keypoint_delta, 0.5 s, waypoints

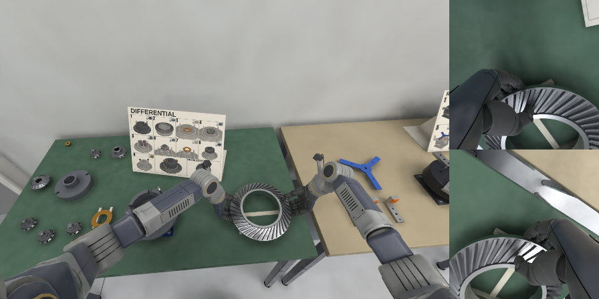R 227 727 384, -85 52 4, 52 86 -3, 33, tips 21 50 120, 22 98 124, 4 98 125, -13 102 121, -28 97 106. L 48 729 371, 83 53 16, 52 -85 10, 32, tips 21 -50 120, 22 -98 124, 4 -97 125, -13 -101 120, -28 -97 106. Base. Camera 798, 0 75 66, 100 0 0

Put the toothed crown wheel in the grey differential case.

R492484499506508499489482500t500500500i500487501m500486500r500486502l500500500 L507483498494506500512481503t500498498i500512501m500514500r500516502l500500500 B500500500
